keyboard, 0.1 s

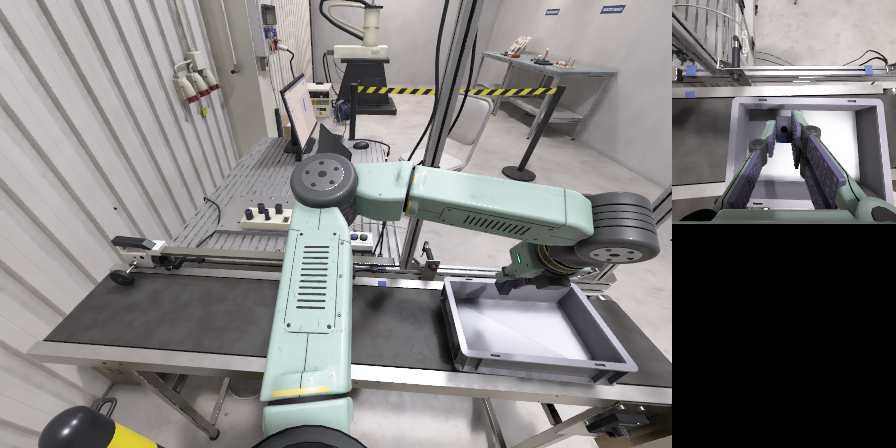R 365 417 341, 12 89 43, 99 -7 -12, 17. Base. Camera 580, 0 63 78, 100 0 0

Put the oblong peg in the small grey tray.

> d22 s4 x8
